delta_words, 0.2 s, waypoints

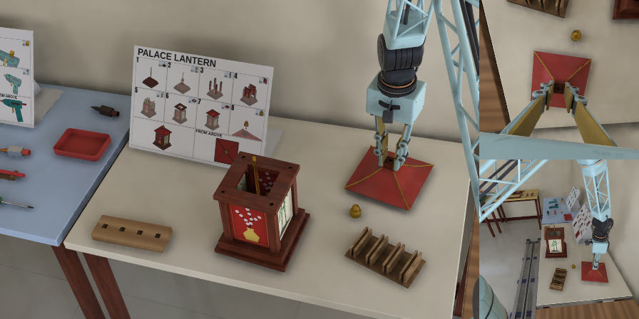R 269 1235 1235, 0 100 0, -86 0 52, 27. Base. Camera 1318, -7 70 72, 99 10 0

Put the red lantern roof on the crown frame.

R left 1 up 24 away 1 close 27 B500500500
